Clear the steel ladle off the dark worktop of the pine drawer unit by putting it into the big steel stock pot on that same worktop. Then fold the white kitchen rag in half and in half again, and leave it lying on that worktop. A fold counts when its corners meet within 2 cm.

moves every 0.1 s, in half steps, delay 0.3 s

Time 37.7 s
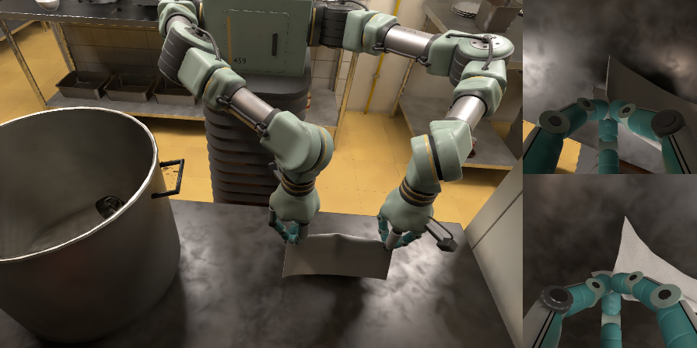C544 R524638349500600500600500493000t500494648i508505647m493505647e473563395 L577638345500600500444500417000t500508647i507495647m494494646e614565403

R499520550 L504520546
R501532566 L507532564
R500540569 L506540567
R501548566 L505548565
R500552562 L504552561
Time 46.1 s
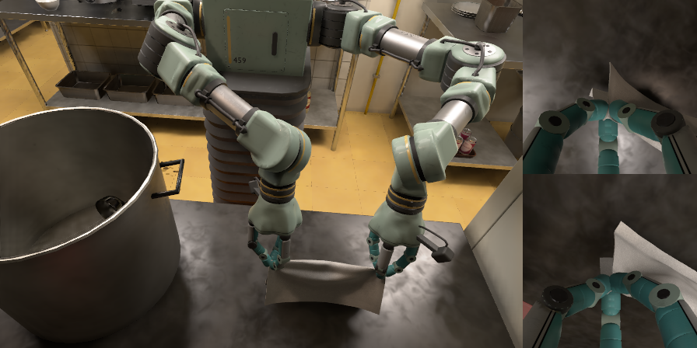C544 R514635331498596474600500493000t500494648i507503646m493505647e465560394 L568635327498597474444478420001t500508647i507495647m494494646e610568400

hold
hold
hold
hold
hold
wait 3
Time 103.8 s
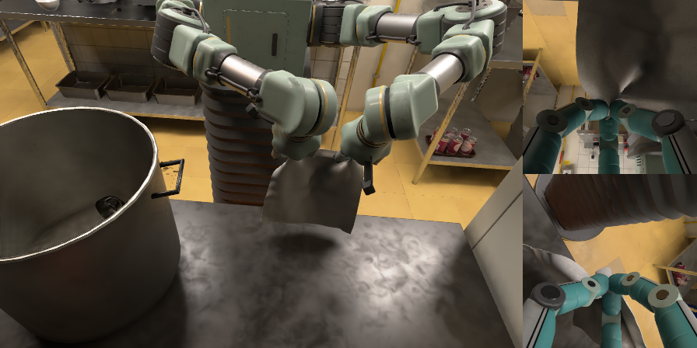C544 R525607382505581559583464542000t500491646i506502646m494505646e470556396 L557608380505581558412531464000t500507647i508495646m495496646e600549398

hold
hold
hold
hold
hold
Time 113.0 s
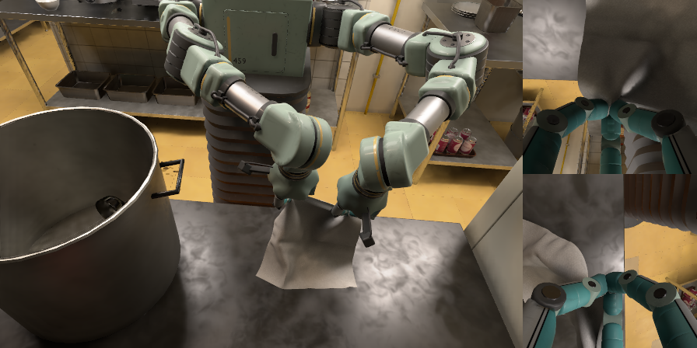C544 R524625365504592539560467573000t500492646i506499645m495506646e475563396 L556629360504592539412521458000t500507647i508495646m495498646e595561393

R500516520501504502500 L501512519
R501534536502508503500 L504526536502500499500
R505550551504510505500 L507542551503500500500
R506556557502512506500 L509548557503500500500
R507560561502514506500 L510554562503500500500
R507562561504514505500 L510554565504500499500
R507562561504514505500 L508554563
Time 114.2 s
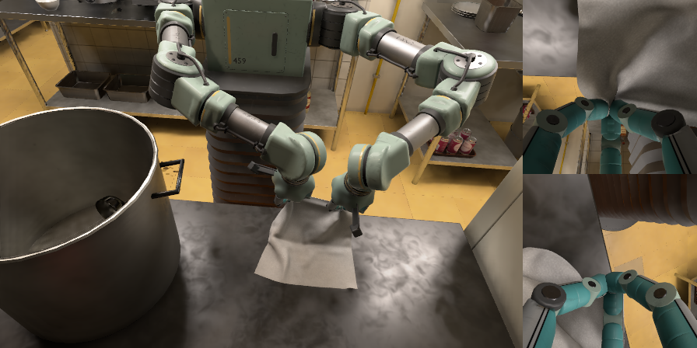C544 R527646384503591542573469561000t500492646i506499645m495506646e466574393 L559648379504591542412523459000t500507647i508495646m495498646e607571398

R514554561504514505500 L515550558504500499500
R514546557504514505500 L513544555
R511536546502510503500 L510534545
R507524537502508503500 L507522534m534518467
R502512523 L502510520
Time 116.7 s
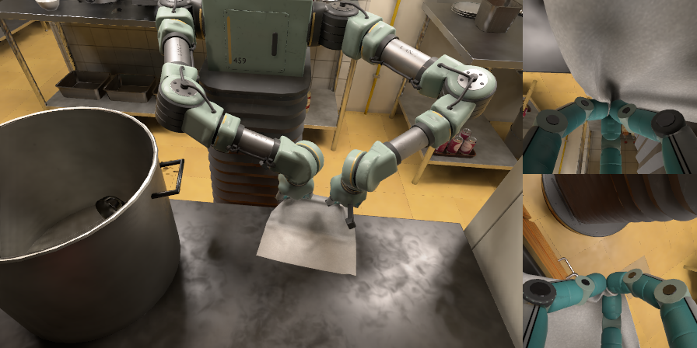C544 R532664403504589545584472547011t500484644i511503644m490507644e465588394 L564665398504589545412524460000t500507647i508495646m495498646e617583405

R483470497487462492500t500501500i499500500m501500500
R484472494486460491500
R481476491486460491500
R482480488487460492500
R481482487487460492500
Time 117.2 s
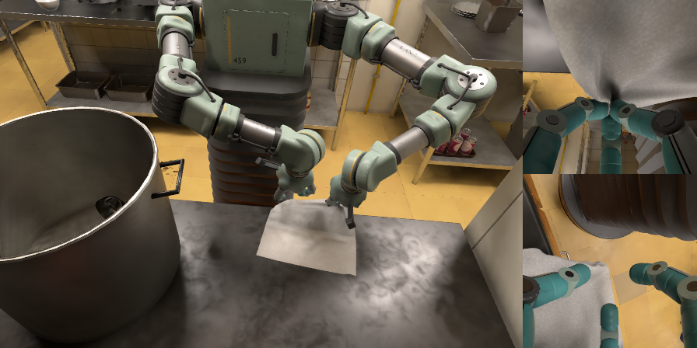C544 R529659402499592539570473566041t500472647i525514647m475514647e465581393 L564665398504589545412524460000t500507647i508495646m495498646e617583405

R479486485487460492500
R479490481487460492500
R478494479487460492500
R479496478486460491500
R478496476486458491500
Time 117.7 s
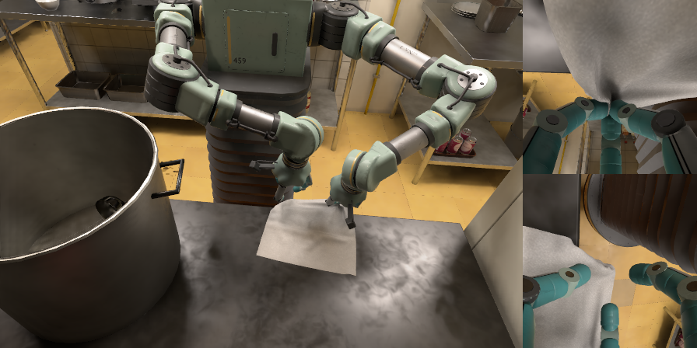C544 R525655398495596528544477587041t500472647i525514647m476514647e463574393 L564665398504589545412524460000t500507647i508495646m495498646e617583405

R478498476486460491500
R477498475487460492500
R474500474487460492500
R474502474487460492500
R475504476487462492500
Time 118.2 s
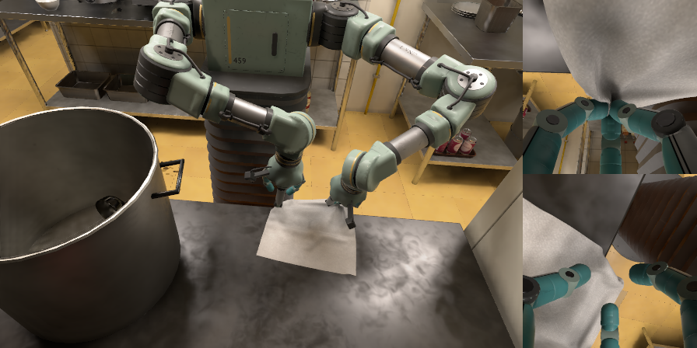C544 R521655392495599516513485598041t500472647i525514647m476514647e460570392 L564665398504589545412524460000t500507647i508495646m495498646e617583405

R480504480487466492500
R485504486490470493500
R489504491491476494500
R491508494495484496500
R495510496496490498500
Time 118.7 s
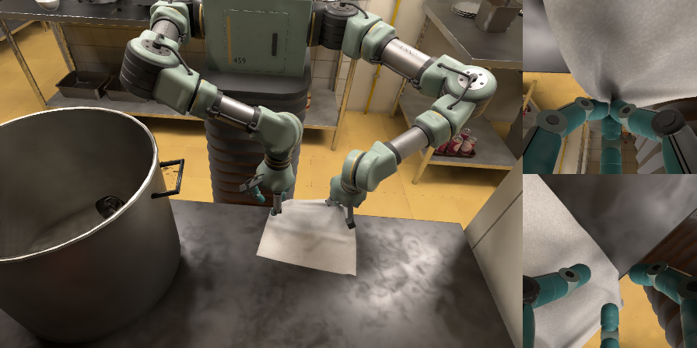C544 R516656386498600505483495598041t500472647i525514647m476514647e454568392 L564665398504589545412524460000t500507647i508495646m495498646e617583405

R494508499
hold
R497500502
hold
hold
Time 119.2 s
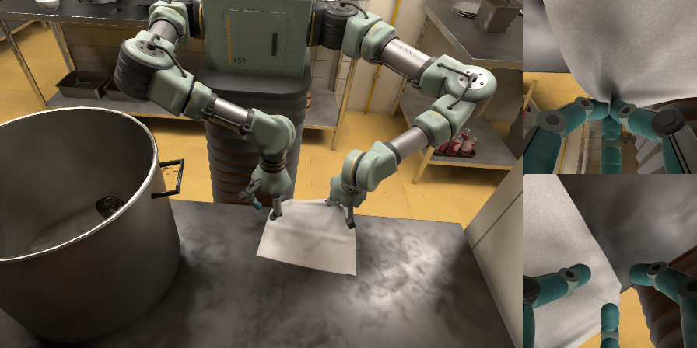C544 R515658384500600501470500595041t500472647i525514647m476514647e452569392 L564665398504589545412524460000t500507647i508495646m495498646e617583405

R500510503
R500522503
R498532504
R498532504
R498528501
R498522501
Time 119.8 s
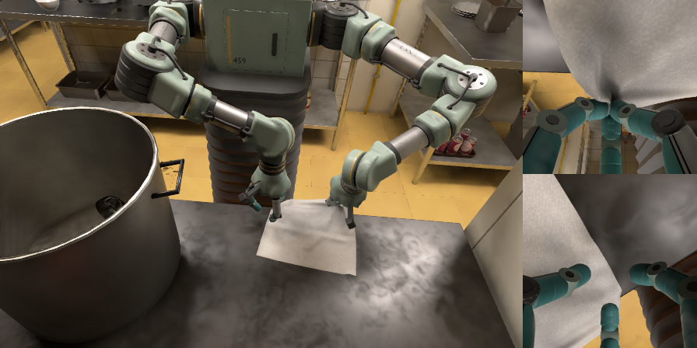C544 R515661383500600501470500595041t500472647i525514647m476514647e452570392 L564665398504589545412524460000t500507647i508495646m495498646e617583405

R497512502
R498504504
hold
hold
hold
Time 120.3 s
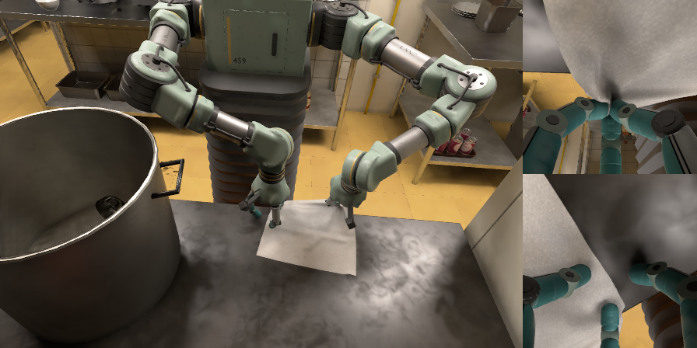C544 R515666383500600500470500595040t500472646i525514647m476514646e453574392 L564665398504589545412524460000t500507647i508495646m495498646e617583405

Lt500472480i466520469m532517470
L500496500t500487490i481512484m517509485
L503494500t500509498i504498497m494495498
L506490501t500517500i515491500m481488501
Rm499500501 L506480498494494499500t500522501i517489501m479485502
Ri499499500 L507468493487490499500t500515502
Rt500500501 L510460483479482498500t500505501i506497501m494496501
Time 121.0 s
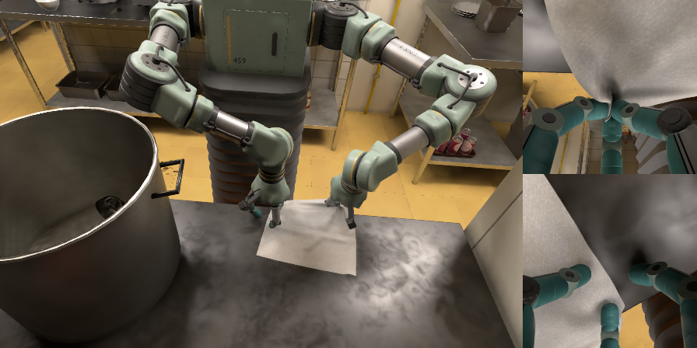C544 R515666383500600500470500595040t500472646i525514646m476514646e453575392 L565664398504589545412524460004t500511644i510495644m493498643e617583405

L512460472473480497500
L512468459470476497500t500499500i499501501
Ri501500500 L510478446469476495500m501501500
L510490439470474497500i499500500
L508496435470476497500
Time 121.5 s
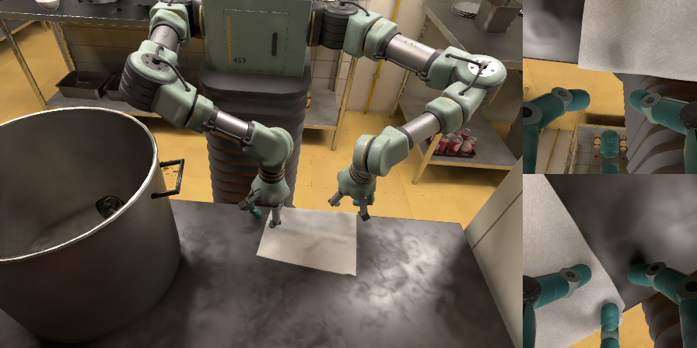C544 R515666383501600500470500595039t500472647i524514646m476514647e453574392 L567658393501594533417519448042t500528647i525485646m475485647e622579409

Rt500499500 L509502437470478497500
L508504443473480497500
L506506457478482496500
L503508470482486498500
L502514482
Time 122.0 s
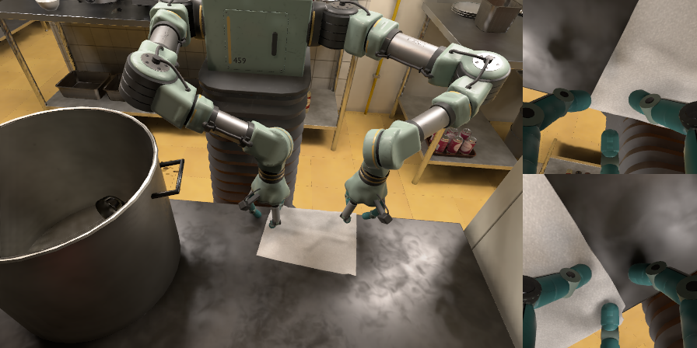C544 R515666383501600500470500595040t500472647i525514646m476514647e453574392 L570657379500599511429507430040t500528647i524486647m476486647e624578412

L500518490494496499500
Rm499501500 L499512496
L497506500
hold
hold
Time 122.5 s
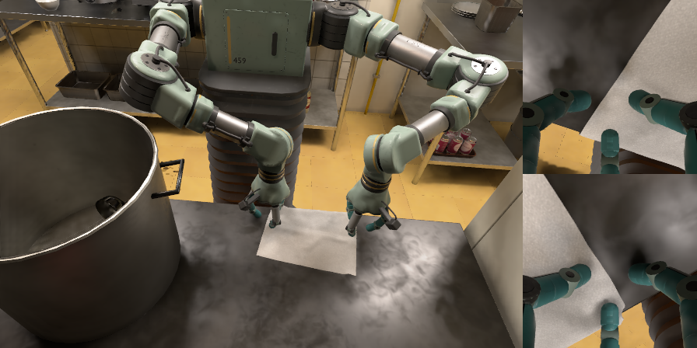C544 R515666383501600500470500595040t500472647i525514646m476514647e453575392 L571660372501600501435501424040t500528647i524486647m476486647e624580412

L500496503
L500498503
L500510500498500501500
Rm498500501 L500524500
L500530500498500501500
L500526503
L500516503
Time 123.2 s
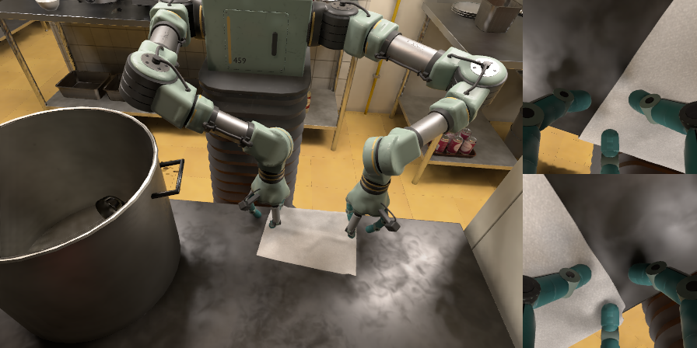C544 R515666383501600500470500595040t500472646i525514646m476514646e453574392 L571661372500600500435501424040t500528647i524486647m476486647e624581412

hold
Rt500498500
hold
hold
R497502500 L498502501
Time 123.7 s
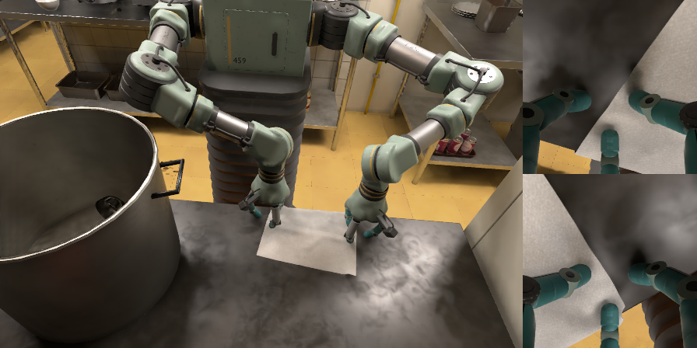C544 R515666383501600500470500595040t500472647i525514646m476514646e453575392 L571666372500600500435500424040t500528647i524486647m476486646e624584412

R497502490t500500501i500501500 L498502494500498500500
R497502475498498501500i499500500m500500501 L498502484500496500500m500500501
R495502459498494501500t500503499i494497498m506497498 L497502472500494500500
R494502450498492501500t500506498i491495497m510494497 L498502462499494498500
R492502444500492500500t500504499i494497498m507496498 L497502458499492498500
R494500443500494500500t500501500i498499500m502498500 L497502455499492498500m499501501
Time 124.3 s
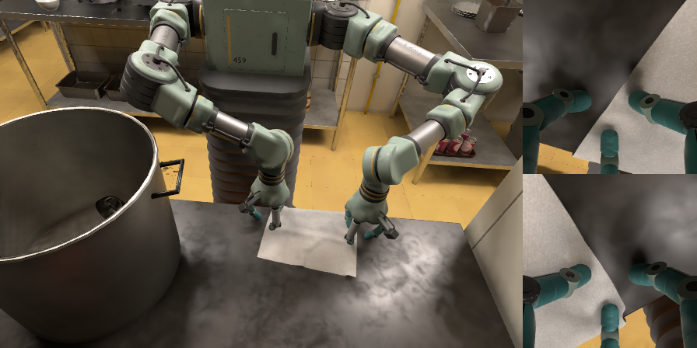C544 R515666381500600500469500595040t500472647i524514646m475514647e453575392 L571666370499600500436499423040t500528647i524486647m476486646e623584412

R494500443500494500500m499500501 L498502457500492500500
R495500445500492500500t500498501i501501501 L497502458500492500500
R494500447500492500500i501501501m498501501 L498502460497492500500t500501500
R495502449500492500500i501501501 L498502462497492500500m500502500
R496502456t500498501 L498502470
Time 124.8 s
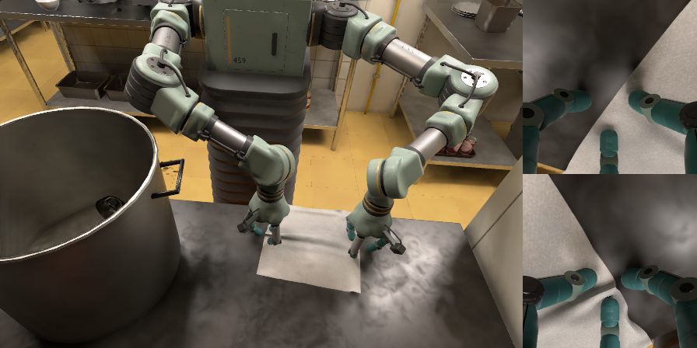C544 R514667368500600500464500593026t500478645i518510645m483510645e455576392 L571666360500600500441500419040t500528647i524486647m476485647e619584407

R495502466498496501500i501500501 L498502477499496498500
R496502481t500497501 L498502487
Rm498500501 Lt500499500m499502501
Rt500498501
R497502500499500498500
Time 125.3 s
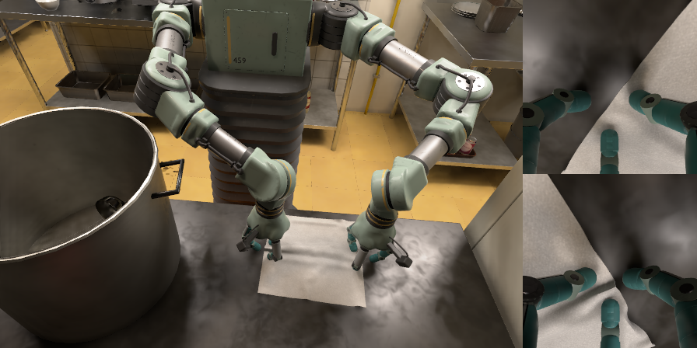C544 R513667358500600500460500591028t500477645i518512646m481511645e458579392 L571666353500600500445500417040t500528646i524486647m476486646e615585404

Ri502500500
hold
Lt500501500
Rt500501500i498499499m502498499 Lt500496500i497503500m503503500
R500502503t500510497i486492494m513492494 Li496503500m504503500
Rt500520490i474485484m525485484 L496502501t500495500i496503500m504502500
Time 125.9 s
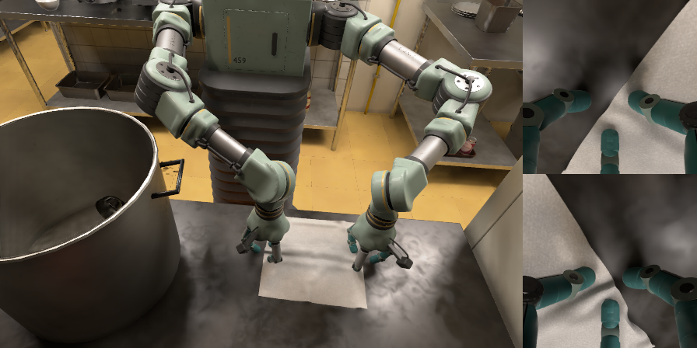C544 R513667357500600500459500591029t500476645i519511646m481512645e459579392 L571666353500600500445500417039t500527646i524486647m476486647e614585403

R502502503t500526485i469482476m531482477 L494502502t500495500i496503500m504502500
Rt500520489i478487483m523487483 L494504505i496503500m504502500
R502498503 L494504505t500496500i496502500
R502500503 L495502506t500496500i495502500m503502501
R502502503t500519489i478488483m522488483 L494502505t500496500i495502500m503502501
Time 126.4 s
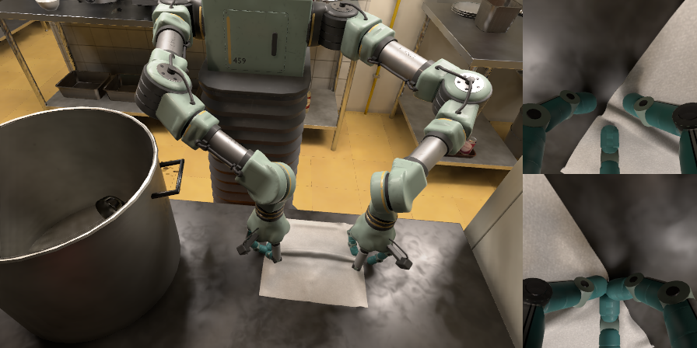C544 R514668357500600500459500591000t500489640i505502638m495503638e459579392 L570666352500600500445500417027t500521646i519489647m481489646e614585403

R502504503t500520488i477487482m523487482 L494504505t500496500i496502500m503502500
R502504503 L492504503t500496500i496503500m503502500
R504504502t500521487i476487480m524486481 L492504503t500496501i496503500m503502501
R504504502i476486479m524486480 L492504503t500496501i496503500m503502501
R505504504 Lt500496501i496503500m503503501
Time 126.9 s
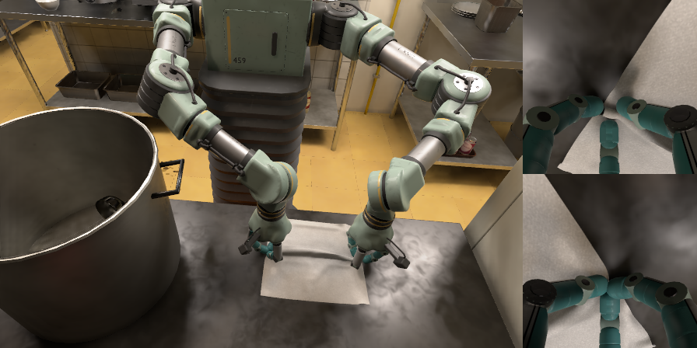C544 R514667357500600499459501591000t500490643i505503641m495503640e460579392 L569666352500600499445499417014t500515646i513492647m487492646e614585403

Rt500521486 L494506505t500495500i495503500m503503500
R504502505 Lt500495500i495503500m503503500
R502502503 L495504506t500494500i494503499m504503500
Lt500497500i493504499m505504500
R500504503 L496506505t500497499i495502498m502502499
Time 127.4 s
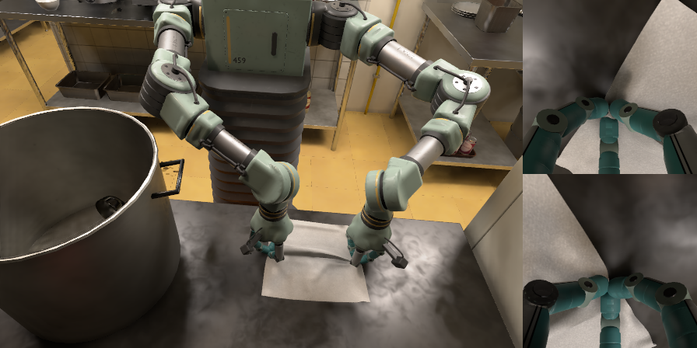C544 R515667357500600499459501591000t500490643i505503641m495503641e461580392 L568666352500600499445499417004t500509647i509495648m491494647e613585402

Lt500484491i480511487m517511488
Lt500473482i468518473m530518475
Lt500466475i461523461m537522464
Lt500467476
Li462523462
hold
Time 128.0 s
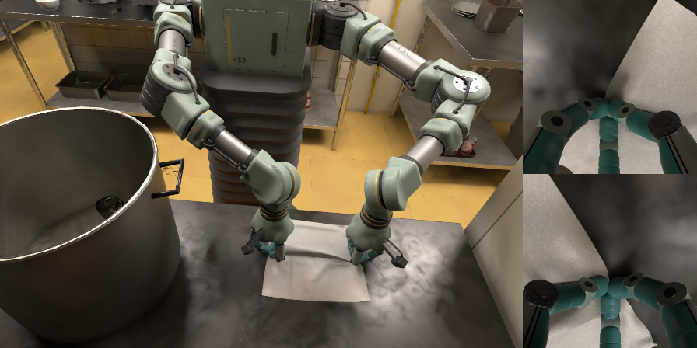C544 R516667357500600499459501591000t500490643i505503641m495503641e461580392 L568666352500600499445499417001t500507648i508495648m492494647e613585402

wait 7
R498502504 L498504504
R498490504 L496494505
R500478503 L496482505
R500462503 L498470504
R498456504 L499460506
R497460507 L499462506
R496468505 L498470504
R498480504
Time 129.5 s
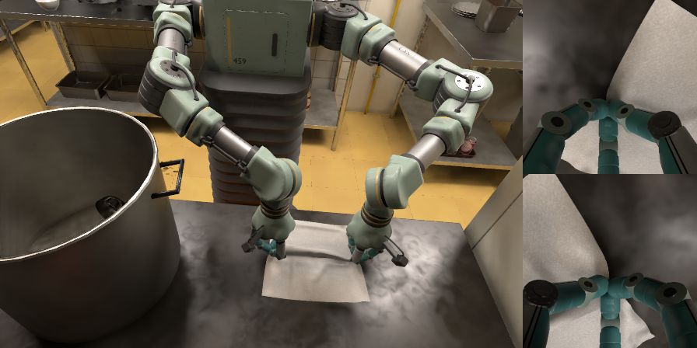C544 R516664357500600500459501591000t500490643i505503641m495503641e461577392 L568663352500600500445500417000t500506648i507495648m493494647e613584402

hold
L498496501
hold
hold
hold
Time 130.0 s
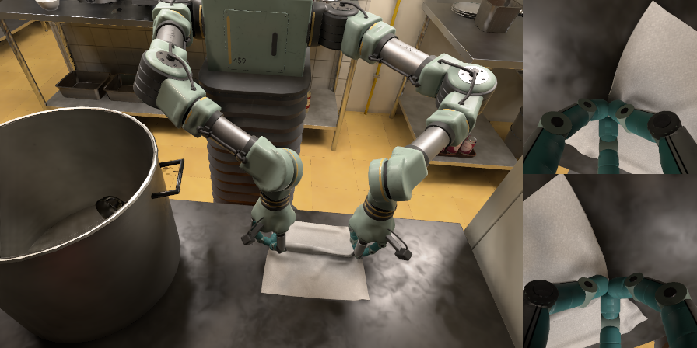C544 R516659357500600500459500591000t500490643i505503641m495503641e460573392 L568659353500600500445500417000t500506648i507495648m493494647e614581403

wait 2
R497474502 L498472504
R497448502503500500500 L500446503503500500500
R498420504504500499500 L501418504
R498410511 L501408509504500499500
R500410527504500499500 L500406524504500499500
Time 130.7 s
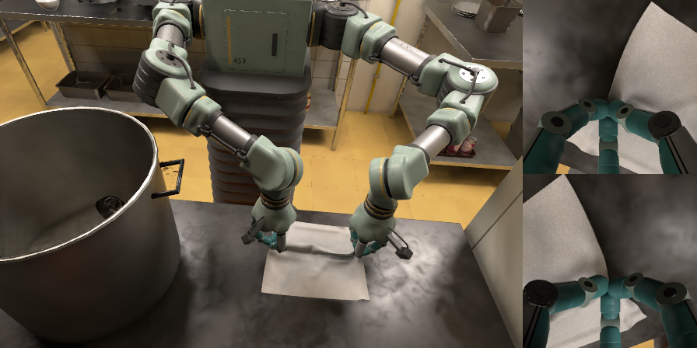C544 R516657357500600500459500591000t500490643i505503641m495503641e460573392 L568657353500600500445500417000t500506648i507495648m493494647e614580403

R501418546506500501500 L503414542506500498500
R503440566507500500500 L505436565
R504462581 L505458583504500499500
R505482585504500499500 L506478587506500501500
R504490578504500499500 L506488580
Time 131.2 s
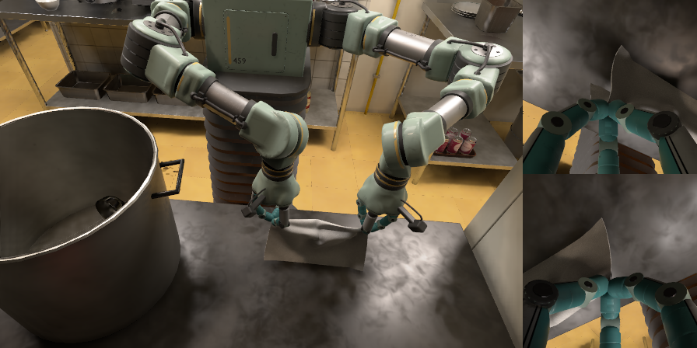C544 R516638362500600503459497591000t500490643i505503641m495503641e457560393 L568638357500600503445503417000t500506648i507495648m493494647e617570405

R503494562 L504494564504498499500
R501496546 L502496548
R500498527 L500496527
hold
hold
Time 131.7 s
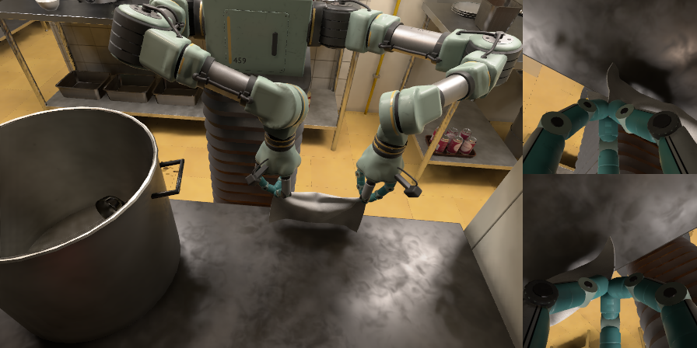C544 R518635378501600506459495591000t500490643i505503641m495503641e453554394 L570634374500600506445505417000t500506648i507495648m493494647e625568413

R498498504 L498498504
hold
hold
hold
hold
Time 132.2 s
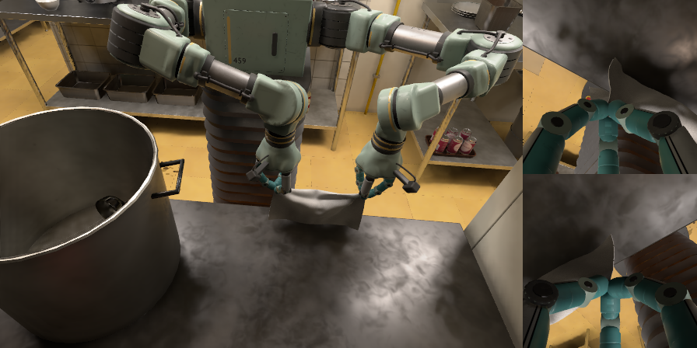C544 R518635380501600507459494591000t500490643i505503641m495503641e452554394 L570634376500600506445505416000t500506648i507495648m493494647e626568414

hold
hold
hold
hold
R497498507502500499500 L497496507502500499500
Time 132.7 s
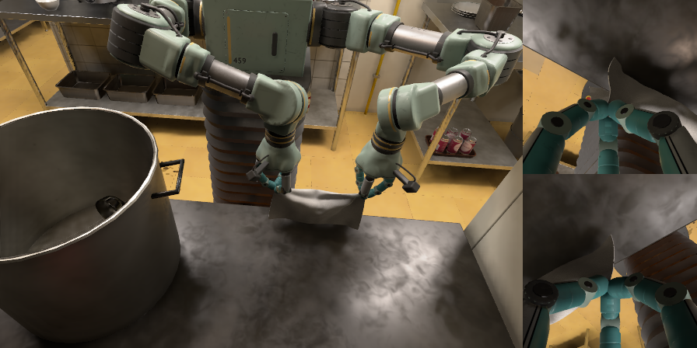C544 R518635380501600507459494591000t500490643i505503641m495503641e452554394 L570634376500600506445505416000t500506648i507495648m493494647e626568414

R500498524507500500500 L499498523507500500500
R501498546514500499500 L501498546513500498500
R503500566519500499500 L505500568519500499500
R504502581523500498500 L506500580523500498500
R505508585526500499500 L506508584526500499500
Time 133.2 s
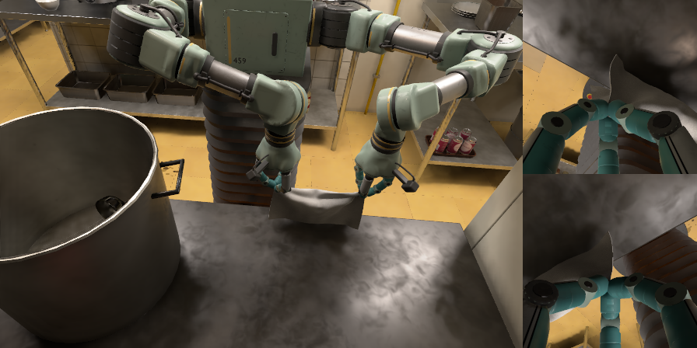C544 R518635382501600509459492591000t500490643i505503641m495503641e452554394 L570634378501600509445508417000t500506647i507495648m493494647e626568414

R504518581528500497500 L504518581528500497500
R503540566522500496500 L502540568523500498500
R502560548516500498500 L502558548516500498500
R499574526 L500574524510500500500
R498578504504500499500 L500578503
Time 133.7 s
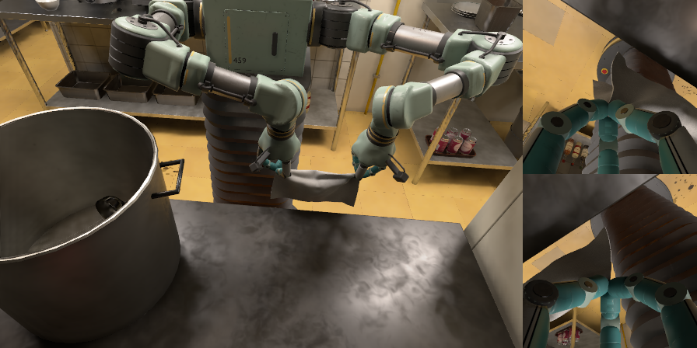C544 R519637400502596527459476588000t500490643i505503641m495503641e451559393 L572637396502596527445523420000t500506647i507495648m493494647e629569417

R496572478 L496574478500500500500
R493562456497500500500 L493562456496500501500
R492542437493500500500 L490540435492500499500e467512465
R491524425488500501500i475486478 L491522425488500501500
R492510420486500501500 L490508418486500501500
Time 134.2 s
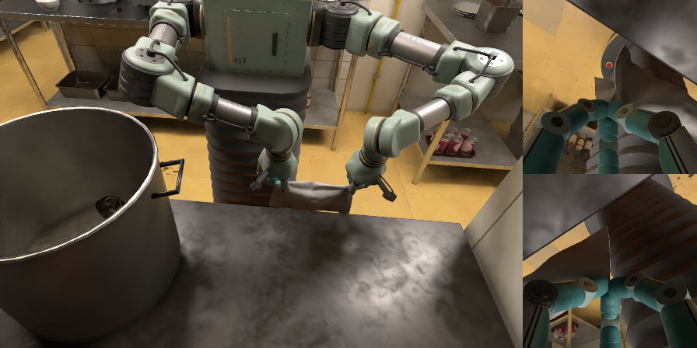C544 R519654402503594533459471586000t500490643i505503641m495503641e452572392 L572653398502595533445528421000t500506647i507495648m493494647e628578416

R492506417486500501500 L490506418486500501500
R492506417486500501500 L492506417486500501500
R489508417486500501500 L492508417486500501500
R490510418484500502500m524485479 L492510417484500502500
R490512418481500501500i474487478 L490510418481500501500
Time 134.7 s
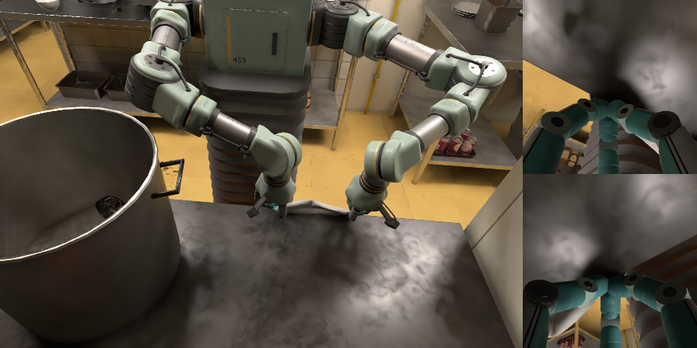C544 R518659384502597525459478588000t500490643i506502641m496503641e455575392 L570658380502597525445522419000t500506647i507495648m493494647e621579409

R492512420480500502500 L492512420480500502500
R490514421478500501500t500522485i474489479 L491514423478500501500
R492512427480500502500 L492512427478500501500
R492512437481500501500 L490510435481500501500
R494508450484500502500 L493508449486500501500
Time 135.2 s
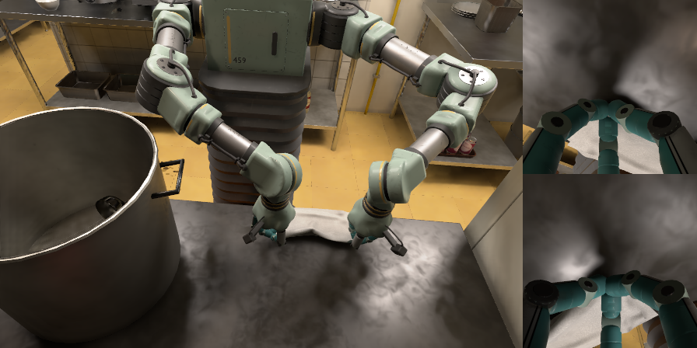C544 R516662364501599513459489591000t500490643i506499641m497504641e460576392 L569662360501599512445510417000t500506647i507495648m493494647e615581403

R494506465488500501500 L496506464488500501500
R496502481 L498502480
hold
hold
hold
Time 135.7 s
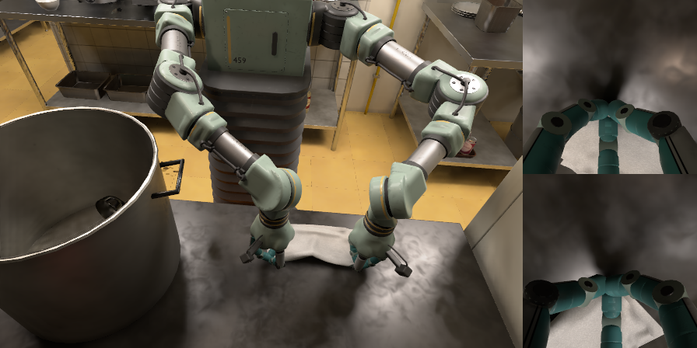C544 R515665351500600501459499591000t500490643i506499641m497504641e464580393 L568665347500600501445500416000t500506648i507495648m493494647e610584400

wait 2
L498496504t500472479i466521467m532520470
L500494503t500490491i484511485m515510487
L502492503t500512498i507497497m492497498
L504488502t500520499i516491499m484492500
L504476505500492500500t500521501i518489500m482490501
L503464508500482500500t500512501i513492501m487493502
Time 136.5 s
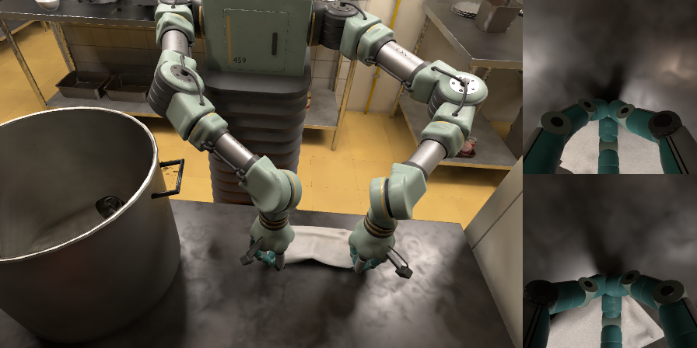C544 R515665350500600500459500591000t500490643i506499641m497504641e465580393 L568665346500600500445500416000t500507647i507495648m493495646e610584400

L504454519499472498500t500503501i505497501m495497501
L507456534499466498500t500499500
L510468552500462500500i499501500m501500500
R498496504 L513482567500462500500m501501500
L513494577500464500500
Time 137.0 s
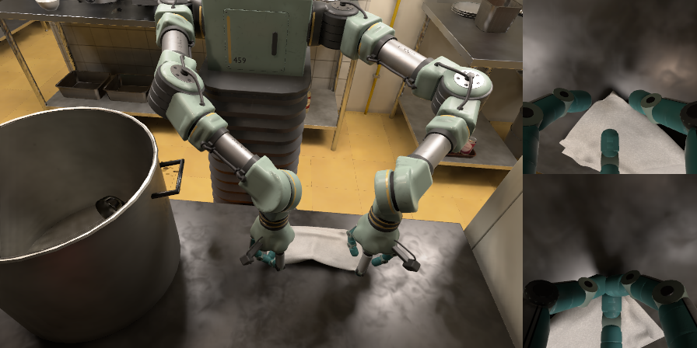C544 R515665350500600500459500591000t500490643i506499641m497504641e465580393 L569659347500600500453500412040t500528647i524486646m476486646e612581401

L512500575500466500500
L511502563503472500500
L508506549503476500500
L503510532502484499500
L501512519500490500500
